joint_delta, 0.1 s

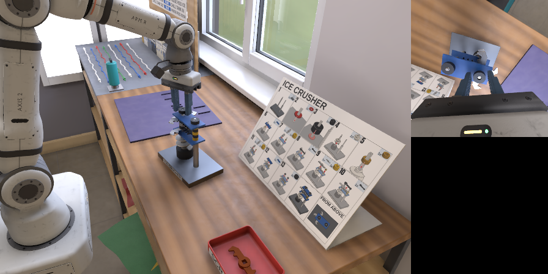R joints -16 9 106 0 64 161, 497 128 196, 1 0 -100, -58 82 0, 35. Torso joints 405. Camera 266 -694 643, 29 79 -54, 94 -35 0

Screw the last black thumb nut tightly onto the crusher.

R501500499502501252500
